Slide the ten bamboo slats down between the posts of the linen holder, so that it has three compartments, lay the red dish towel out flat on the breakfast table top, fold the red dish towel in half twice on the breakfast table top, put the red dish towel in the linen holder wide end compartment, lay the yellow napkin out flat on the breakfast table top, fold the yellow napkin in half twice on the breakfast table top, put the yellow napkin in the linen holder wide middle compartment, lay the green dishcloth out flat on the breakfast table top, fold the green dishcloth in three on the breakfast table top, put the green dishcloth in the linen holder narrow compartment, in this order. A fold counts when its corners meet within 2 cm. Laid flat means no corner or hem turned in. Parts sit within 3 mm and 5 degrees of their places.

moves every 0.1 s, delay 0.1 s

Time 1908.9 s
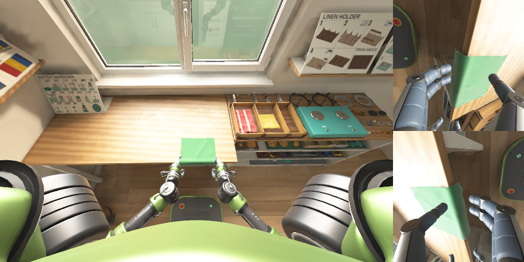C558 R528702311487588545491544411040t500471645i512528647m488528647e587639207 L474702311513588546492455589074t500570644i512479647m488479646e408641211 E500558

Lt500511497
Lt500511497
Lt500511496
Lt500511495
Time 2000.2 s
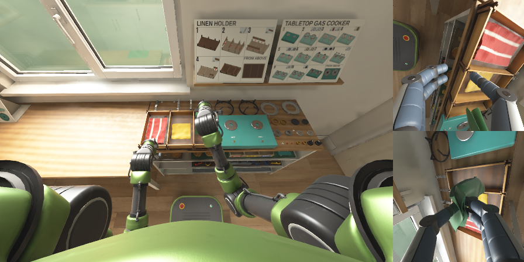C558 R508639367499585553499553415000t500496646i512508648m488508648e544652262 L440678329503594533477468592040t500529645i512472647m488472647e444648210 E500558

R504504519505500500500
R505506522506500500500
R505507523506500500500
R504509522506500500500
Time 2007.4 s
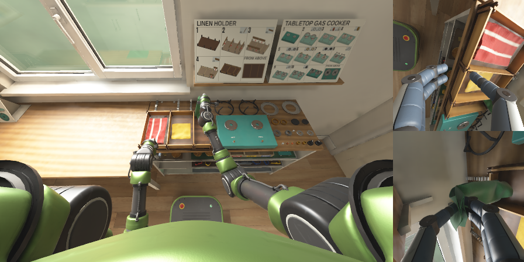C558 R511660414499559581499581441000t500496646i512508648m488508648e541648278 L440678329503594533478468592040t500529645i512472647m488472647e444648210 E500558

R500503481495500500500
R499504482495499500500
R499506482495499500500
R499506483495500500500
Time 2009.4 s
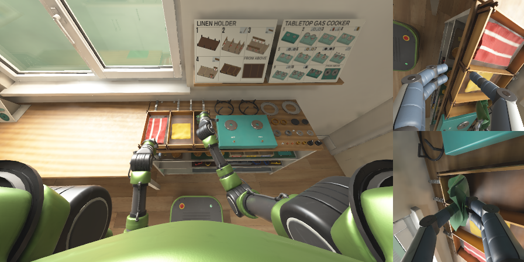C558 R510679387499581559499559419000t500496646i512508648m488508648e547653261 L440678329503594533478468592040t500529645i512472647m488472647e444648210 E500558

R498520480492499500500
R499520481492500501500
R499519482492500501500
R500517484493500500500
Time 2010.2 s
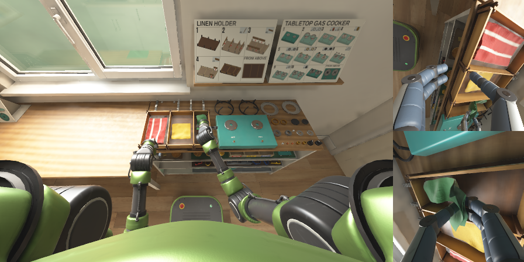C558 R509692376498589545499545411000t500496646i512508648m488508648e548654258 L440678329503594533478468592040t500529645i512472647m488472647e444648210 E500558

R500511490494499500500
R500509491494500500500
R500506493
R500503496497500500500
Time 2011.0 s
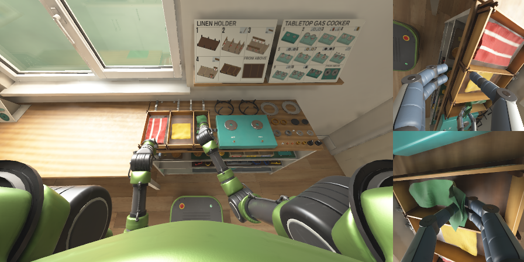C558 R509697372498593536499536407000t500496646i512508648m488508648e548654258 L440678329503594533478468592040t500529645i512472647m488472647e444648210 E500558

hold
R500501498
R500503497
R500506494499500500500
R500508490497500500500
R500510488496500500500
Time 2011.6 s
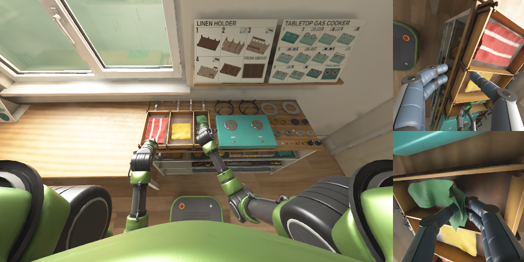C558 R509698371498593536499536407000t500496646i512508648m488508648e548654257 L440678329503594533478468592040t500529645i512472647m488472647e444648210 E500558

R500510489496500500500
R499509490496500500500
R499507491497500500500
R499506491496500500500
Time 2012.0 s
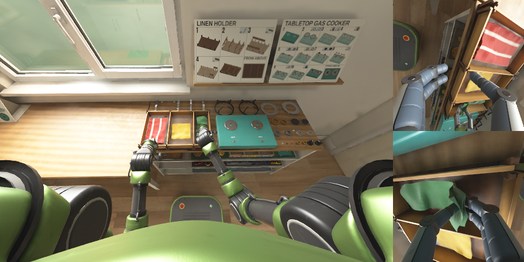C558 R509701368498595532499532405000t500496646i512508648m488508648e549654256 L440678329503594533478468592040t500529645i512472647m488472647e444648210 E500558

R499505491496500500500
R500505492496500500500
R500504493496500500500
R500503494
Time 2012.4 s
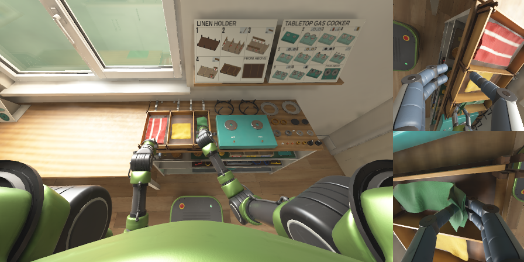C558 R509703365498596528499528404000t500496646i512508648m488508648e549654256 L440678329503594533478468592040t500529645i512472647m488472647e444648210 E500558

R500501495497500500500
hold
R500500498
hold
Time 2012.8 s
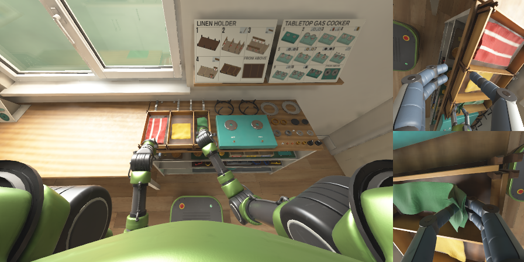C558 R509704364499597525500525403000t500496646i512508647m488508648e549654256 L440678329503594533478468592040t500529645i512472647m488472647e444648210 E500558

hold
hold
L504498505499501499500t500504501i500496500m500495500
L508496512t500513501i500487500m500487500
L514494523497502497500t500520500i500480500m500479500
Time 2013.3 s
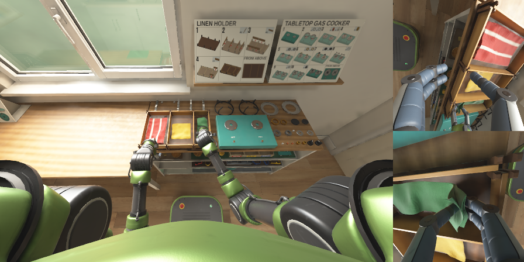C558 R509704364498597524499524403000t500496646i512508647m488508648e549654256 L440678330504594533478469592045t500532646i512470647m488470647e444648210 E500558

L519494530496502496500t500525500i500475500m500475500
L524494536495503495500t500526499i500473499m500474499
L527495539495503495500t500523500i500477500m500477500
L529496541496504495500m500486500
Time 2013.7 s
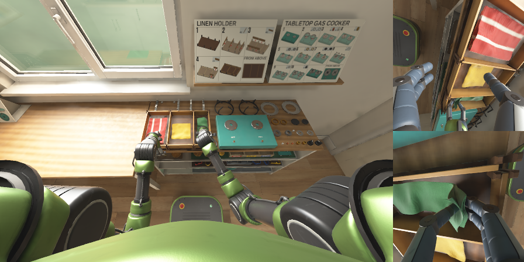C558 R509704364498597524499524403000t500496646i512508647m488508648e549654256 L446676340508595529479474594105t500562646i512440647m488440647e443652222 E500558

L529497542496503495500t500510499i500490499m500490499
L530498543496503495500
L531499545495503495500
L534499545495504495500t500501500
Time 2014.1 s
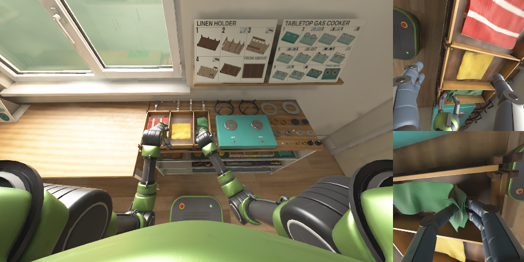C558 R509704364498597524499524403000t500496646i512508647m488508648e549654256 L456676353514596524481479596126t500575645i512427647m488427646e443654240 E500558

L537499546496505495500m500499500
L540502546496505495500
L542505547496505495500
L543508548496505496500
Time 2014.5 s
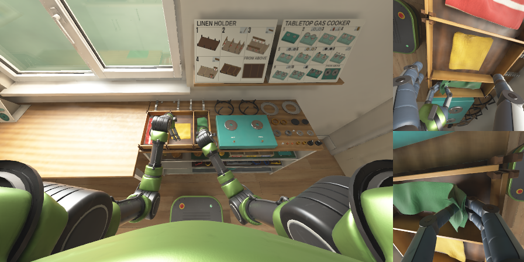C558 R509704363498597524499524403000t500496646i512508647m488508648e549654256 L467676368520596517485485598126t500576645i512426647m488426646e445654258 E500558

L544508548497505496500
L543508548497505495500
L540508547497505495500
L537508545496505495500
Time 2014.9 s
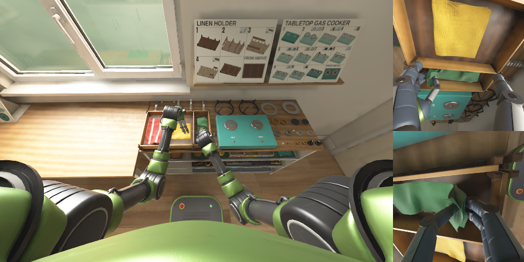C558 R509704363498597524499524403000t500496646i512508647m488508648e549654255 L481679383525596512490491599126t500576645i512426647m488426646e450649275 E500558

L533508543497505496500
L530508540497504496500
L527507536498503497500
L524507532499502498500
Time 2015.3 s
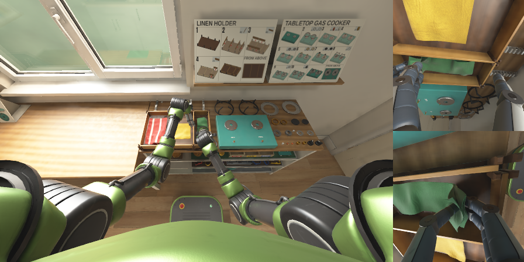C558 R509704363498597524499524403000t500496646i512508647m488508648e549654255 L491682397530595506495496600126t500576645i512426647m488426646e455642290 E500558

L521507530499502498500
L519507529499502498500
L517507528499502498500
L515507526499502499500
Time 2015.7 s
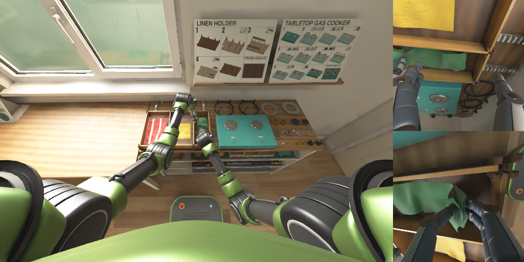C558 R509704363498597524499524403000t500496646i512508647m488508648e549654255 L498685407532595503497498600126t500576645i512426647m488426646e458633302 E500558

L513507523498502499500
L509506518
L506504513499501499500
hold
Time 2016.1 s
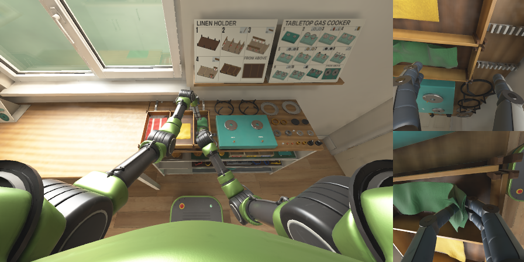C558 R509704363498597524499524403000t500496646i512508647m488508648e548654255 L502688414533594500499500600126t500576645i512426647m488426646e461623312 E500558

hold
hold
hold
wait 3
L499498498
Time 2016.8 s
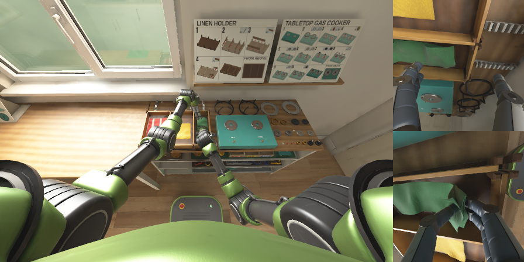C558 R509704363498597524499524403000t500496646i512508647m488508648e549654255 L503688415534594500499500600126t500576645i512426647m488426646e462620315 E500558

hold
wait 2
R500499499
L500498498
R500498499e500507501 Le500507501
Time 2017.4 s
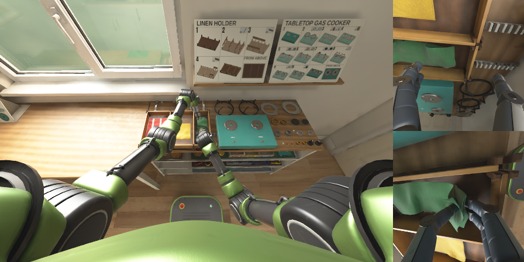C558 R509704363498597524499524403000t500496646i512508647m488508648e549654255 L503688415534594500499500600126t500576645i512426647m488426646e462620315 E500558

Re499513501 Le500514500
Re499520502 Le499521500
Re499522502 L500498499e500523500
Re499523503 Le500524500
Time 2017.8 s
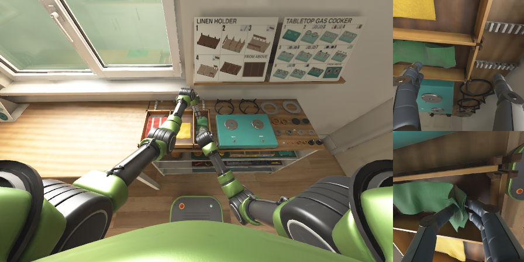C558 R509701363498597524499524403000t500496646i512508647m488508648e549654255 L503685415534594500499500600126t500576645i512426647m488426646e462621314 E500558

R500500499e498522503 L500499499e500522501
Re498520503 Le500519501
hold
hold
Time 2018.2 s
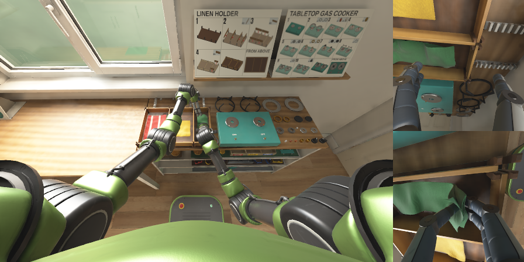C558 R509694363498597524499524403000t500496646i512508647m488508648e548654255 L503677415534594500499500600126t500576645i512426647m488426646e462622313 E500558

hold
hold
L500500501502500500500
L500500504504499501500
L501501507508498501500
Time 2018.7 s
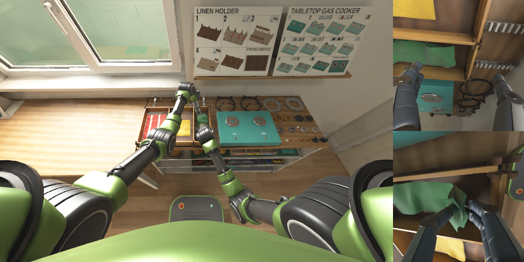C558 R509692363498597524499524403000t500496646i512508647m488508648e548654256 L503676415534594501499500600126t500576645i512426647m488426646e462622313 E500558

L502502509510497502500
L503503510512496502500
L503504510513496502500
L502505509513496502500
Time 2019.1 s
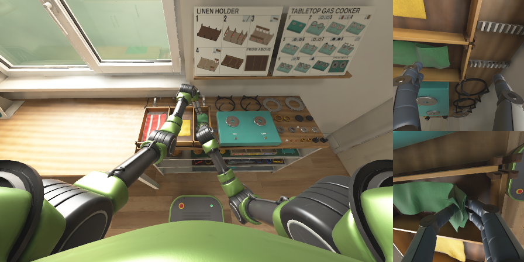C558 R509692363498597524499524403000t500496646i512508647m488508648e548654256 L503677418532594510497491600126t500575645i512426647m488426646e462623312 E500558

L501506508513496503500
L501507507513496504500
L501508506513496504500
L502510504513496505500
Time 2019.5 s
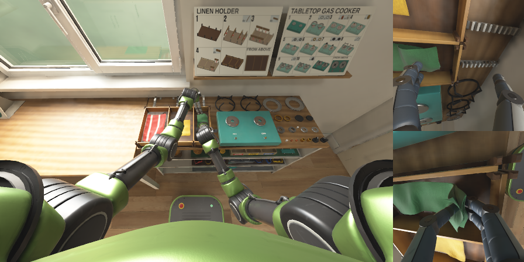C558 R509692363498597524499524403000t500496646i512508647m488508648e548654256 L504678422528593524493477597126t500575645i512426647m488426646e463627308 E500558

L502510503513496506500
L502512501510497505500
L502513499507499503500
L501513499504500502500
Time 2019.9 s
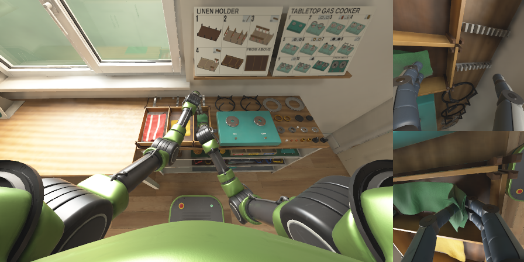C558 R509692363498597524499524403000t500496646i512508647m488508648e548654256 L504682424522590538491464593126t500575645i512426647m488426646e465629305 E500558

L499513499
L499512499
L499510500
L499507501
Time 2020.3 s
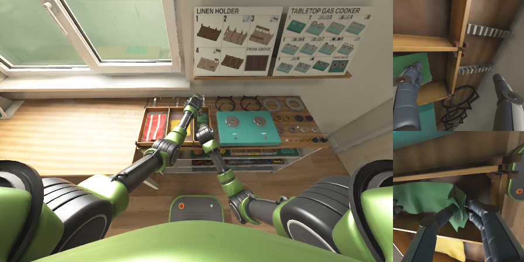C558 R509692363498597524499524403000t500496646i512508647m488508648e548654256 L504686424520589540491460591126t500575645i512426647m488426646e465629305 E500558

L499503502
L500502502
L500501502
L500501503i500502501
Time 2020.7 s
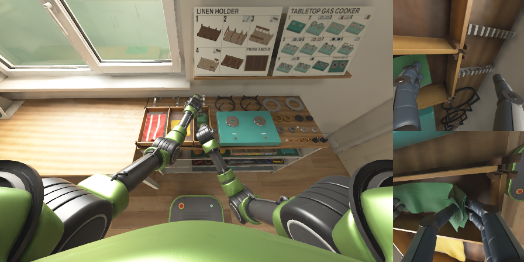C558 R509692363498597524499524403000t500496646i512508647m488508648e548654256 L504688425520589540491461592126t500575645i512424646m488425646e466628306 E500558

L500501504i500503501
L501501505i500504502
R500499500 L501501505e503495507
R499499502 L501501506i500505502
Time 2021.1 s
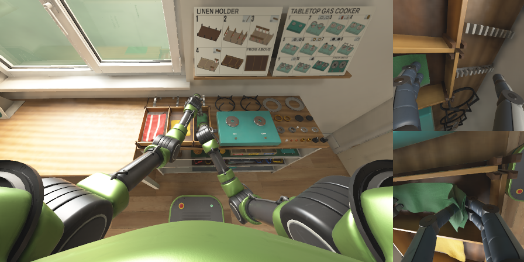C558 R509692363498597524499524403000t500496646i512508647m488508648e548654256 L505688426520589540491461592126t500575645i512423645m488425646e466626308 E500558

R499499505 L500502508
R499500508499500500500 L499502510i500507503
R500501510 L499501509
R500501509 L498501507i500507503
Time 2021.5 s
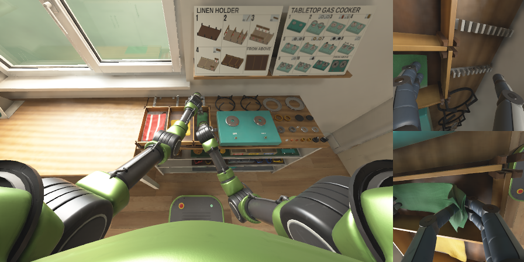C558 R508691365498597524499524403000t500496646i512508647m488508648e548653258 L505687429520590540491461592126t500575645i512424646m488425646e467622312 E500558

R500500508499500500500 L498501504i500508503
L498500502i500508503
L498499500
L498494499
